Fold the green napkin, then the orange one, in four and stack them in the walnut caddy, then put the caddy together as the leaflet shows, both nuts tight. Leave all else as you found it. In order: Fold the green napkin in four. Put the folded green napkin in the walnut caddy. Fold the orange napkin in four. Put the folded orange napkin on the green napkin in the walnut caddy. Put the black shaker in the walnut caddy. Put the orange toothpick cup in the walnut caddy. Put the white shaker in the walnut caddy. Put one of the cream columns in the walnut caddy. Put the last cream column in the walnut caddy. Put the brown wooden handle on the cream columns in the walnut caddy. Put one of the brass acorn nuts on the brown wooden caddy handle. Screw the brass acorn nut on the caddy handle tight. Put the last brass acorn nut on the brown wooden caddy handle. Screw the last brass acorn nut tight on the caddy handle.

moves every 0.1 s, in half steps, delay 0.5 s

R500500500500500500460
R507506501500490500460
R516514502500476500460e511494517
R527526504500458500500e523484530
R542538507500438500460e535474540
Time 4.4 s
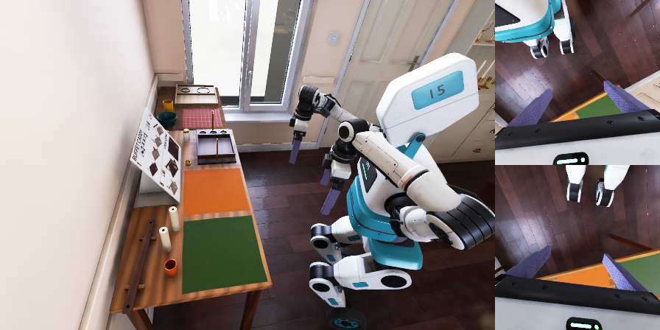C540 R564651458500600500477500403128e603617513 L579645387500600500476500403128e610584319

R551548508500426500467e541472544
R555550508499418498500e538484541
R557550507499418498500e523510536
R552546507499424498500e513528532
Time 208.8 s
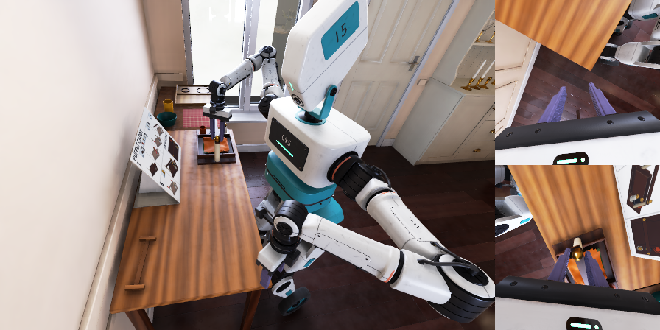C540 R477671503500600500402500521036e532580549 L531667328500600500569500573055e598597294

R500500500502396499500
R500500500499396498500e500516506
R500500500499396498500
R500500500500404500500
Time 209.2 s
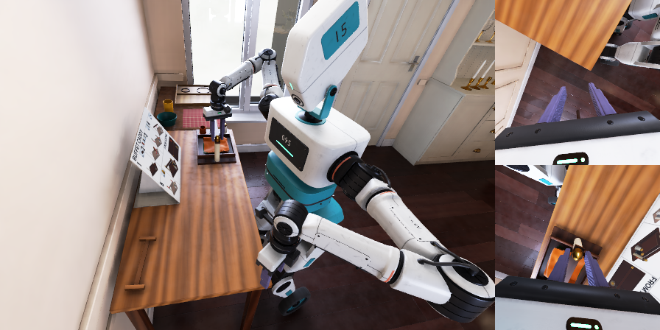C540 R477671503500600500411499455036e532583550 L531667328500600500569500573055e598597294

R500500500500440500500
hold
hold
R500500500500500500464
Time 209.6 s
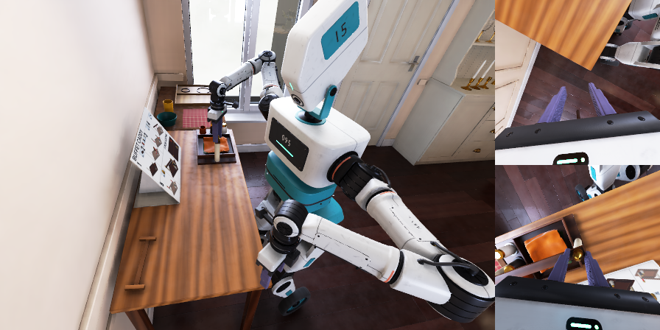C540 R477671503500600500478500402036e532586551 L531667328500600500569500573055e598597294

hold
hold
hold
hold
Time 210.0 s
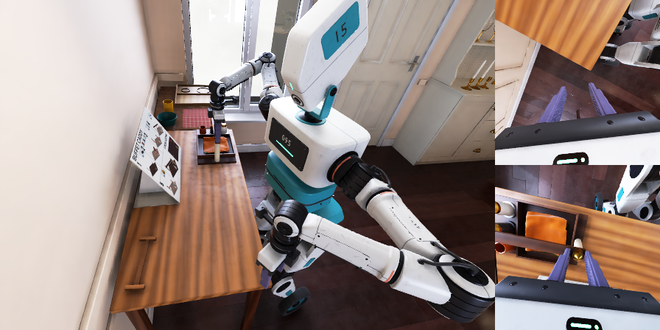C540 R477671503500600500524500403036e532587551 L531667328500600500569500573055e598597294

hold
hold
hold
R499500503503544501500
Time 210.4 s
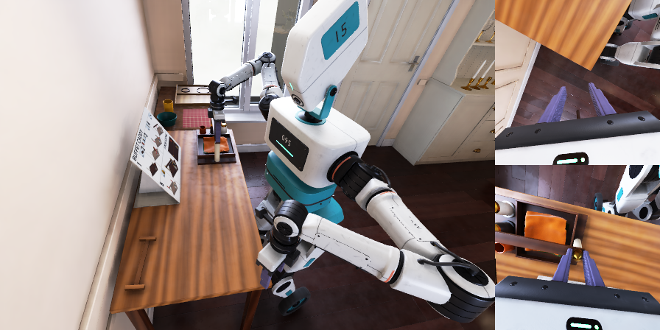C540 R477671502500600499525499403026e532587551 L531667328500600500569500573055e598597294

R499500503503590501500
R499500503502606499500e500494500
R499500503502606499500
R499500503502606499500
R499500503503606501500
R499500503503606501500
R499500503502604499500
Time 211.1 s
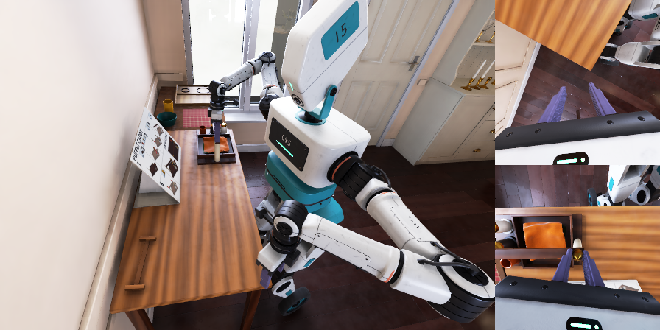C540 R477671502500600499492499400026e532586551 L531667328500600500569500573055e598597294

R499500503500604500500e499492496
R499500503500606500500
R499500503500606500500
R499500503500606500500
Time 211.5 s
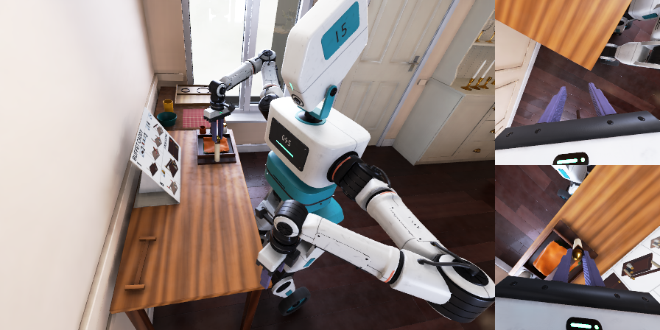C540 R477671502500600499430500429026e532584550 L531667328500600500569500573055e598597294

R499500503502606499500
R499500503502606499500e499488496
R499500503500606500500
R499500503500606500500
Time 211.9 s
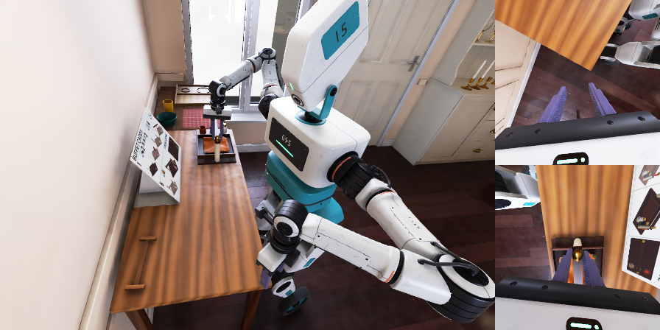C540 R477671502500600500401500510026e532581549 L531667328500600500569500573055e598597294

R499500503500606500500
R499500503500606500500
R501500502502606499500e497484493
R501500502502604499500
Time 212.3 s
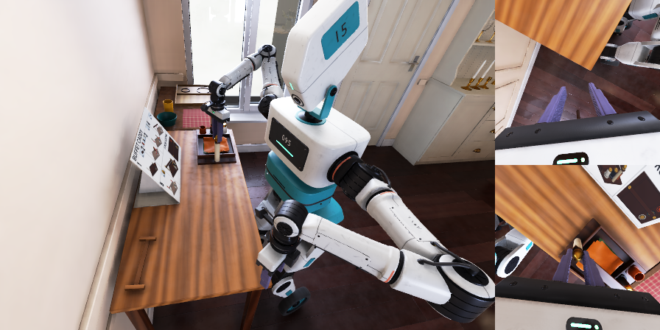C540 R477671502500600500430500572026e531578548 L531667328500600500569500573055e598597294

R501500502502590499500
R501500502502574499500
R499500503502568499500
R501500502500568500500
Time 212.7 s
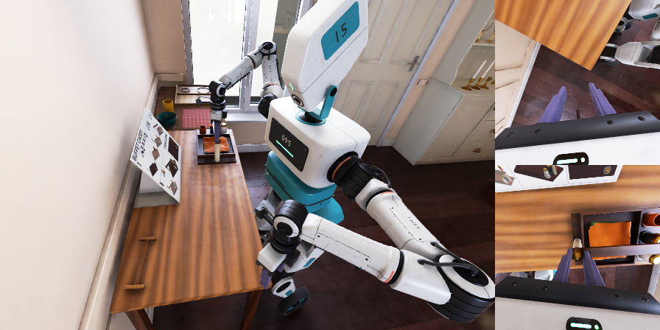C540 R477671502500600499513501599026e531574546 L531667328500600500569500573055e598597294

R501500502500566500500
R502500499502560499500
R502500499502540499504
hold
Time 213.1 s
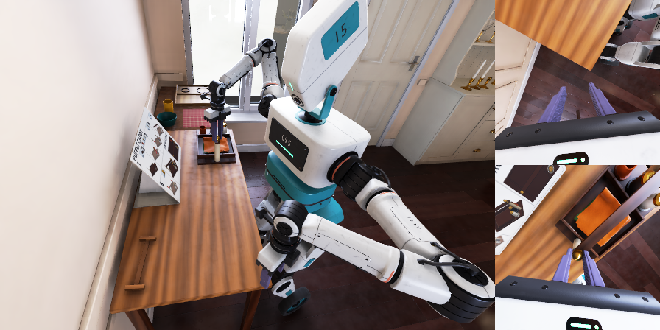C540 R477671502500600500572500570027e530570544 L531667328500600500569500573055e598597294

hold
hold
hold
hold
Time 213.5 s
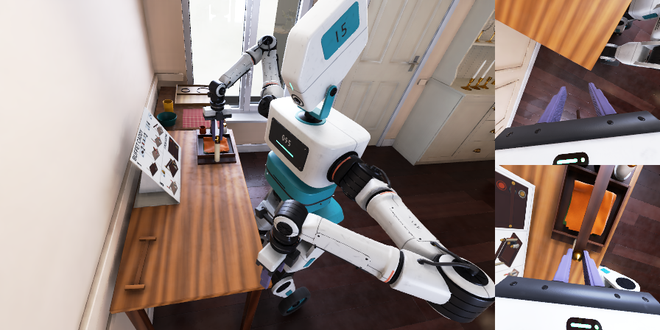C540 R477671503500600500596500529025e530567542 L531667328500600500569500573055e598597294

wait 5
R501500502500530500500e502498499
R501500502500558500500
R500500500500568500500
R500500500500564500490
R500500500500540500490
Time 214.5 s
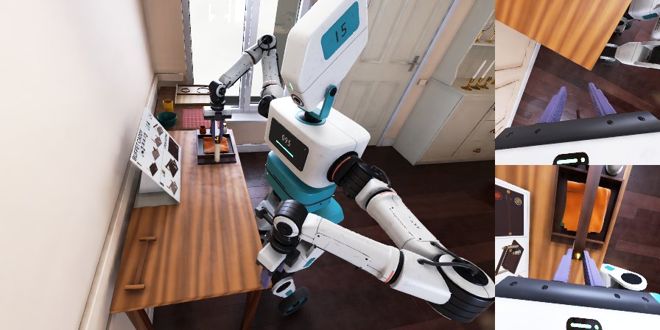C540 R477671502500600500597500523025e529566541 L531667328500600500569500573055e598597294

hold
hold
hold
hold
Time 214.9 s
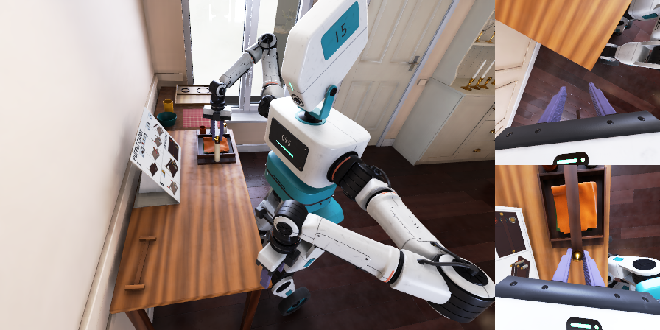C540 R477671503500600500599500490027e529565540 L531667328500600500569500573055e598597294

hold
hold
hold
R499500498
hold
hold
R499500498500500500514
R499500498500500500513
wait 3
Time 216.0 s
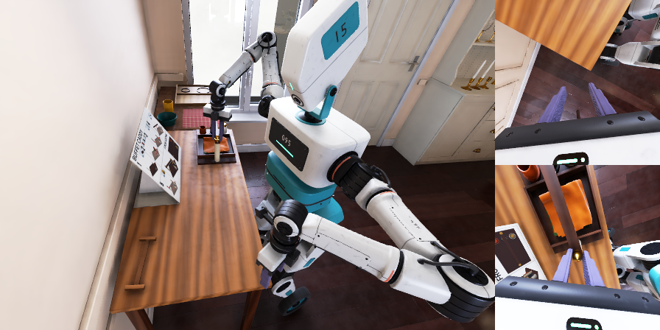C540 R477671503500600500596500472026e529563539 L531667328500600500569500573055e598597294

hold
R500492500
R500474500
R503452501
R507432501e549508508
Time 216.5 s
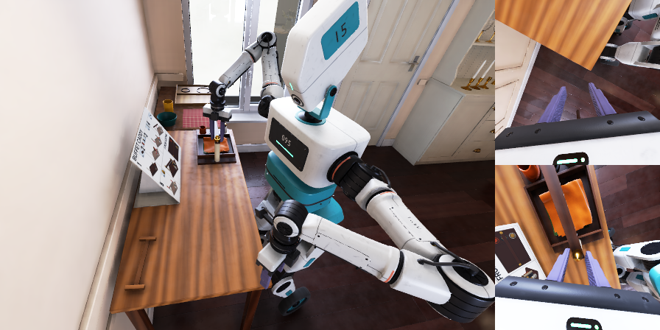C540 R477671502500600500596500472039e529563539 L531667328500600500569500573055e598597294

R514422503e557530523
R526424505e557540524
R531438507499500498500e548542522
R528458506e533540519
R519476503e516528513
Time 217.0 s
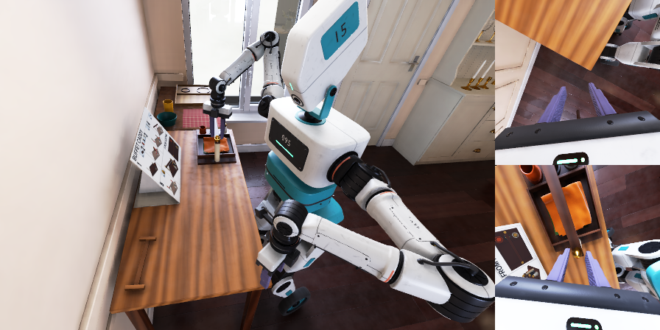C540 R477667502500600500596500472039e533562538 L531667328500600500569500573055e598597294

R509490501e505512507
hold
hold
hold
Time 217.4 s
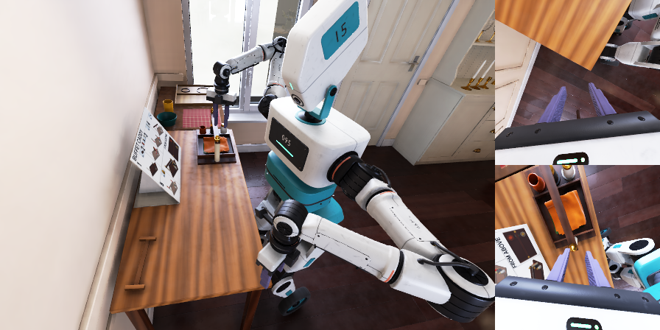C540 R482650503499600500596501472039e545569543 L531667328500600500569500573055e598597294

hold
hold
hold
hold
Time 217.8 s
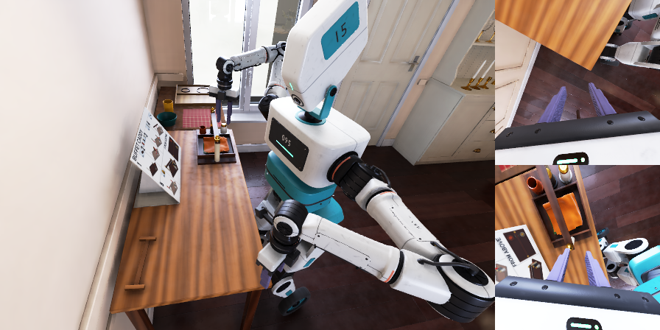C540 R484646504500600500596500472039e548573545 L531667328500600500569500573055e598597294

hold
hold
hold
hold
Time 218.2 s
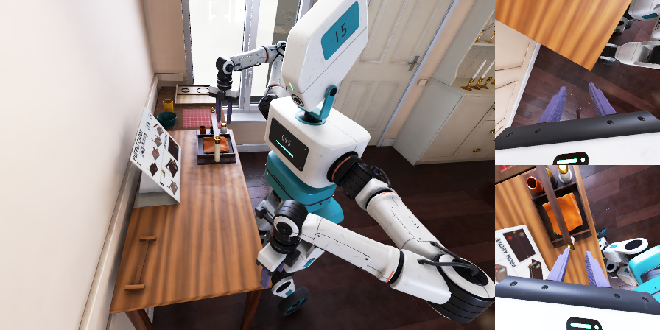C540 R484646504500600500596500472039e547573545 L531667328500600500569500573055e598597294

hold
hold
hold
hold
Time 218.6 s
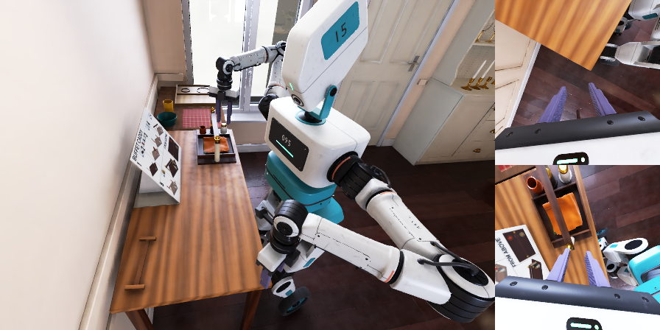C540 R484646504500600500596500472039e547573545 L531667328500600500569500573055e598597294

done
